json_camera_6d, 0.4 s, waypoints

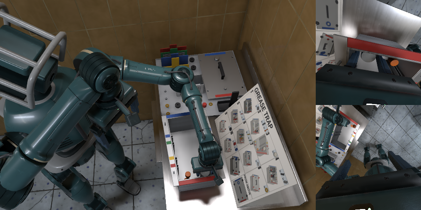R -96 54 677, 7 56 83, -57 70 -42, 110. L 190 272 1062, 8 55 83, -99 15 -1, 48. Base. Camera 1144, -7 -56 -83
{"right": {"position": [-0.096, 0.054, 0.677], "rotation": [0.815, 0.444, -0.372, -0.575, 0.700, -0.423], "gripper": 0.110}, "left": {"position": [0.190, 0.272, 1.062], "rotation": [0.133, 0.818, -0.560, -0.988, 0.153, -0.011], "gripper": 0.048}, "base": [0.000, 0.000, 0.000]}

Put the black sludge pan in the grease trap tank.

{"right": {"position": [-0.096, 0.054, 0.677], "rotation": [0.815, 0.444, -0.373, -0.575, 0.700, -0.423], "gripper": 0.110}, "left": {"position": [0.187, 0.238, 1.018], "rotation": [0.149, 0.815, -0.560, -0.986, 0.167, -0.019], "gripper": 0.048}, "base": [0.000, 0.000, 0.000]}
